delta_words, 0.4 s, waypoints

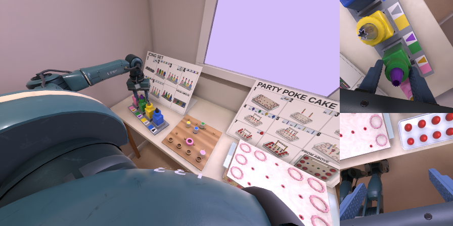R 451 241 -89, 0 100 0, 79 0 -62, 110. L -161 419 518, 1 100 0, -100 1 1, 46. Base. Head 38 46. Camera 533, 0 72 69, 100 0 0

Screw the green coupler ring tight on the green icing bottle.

L right 0 ccw 55 B500500500 E499500
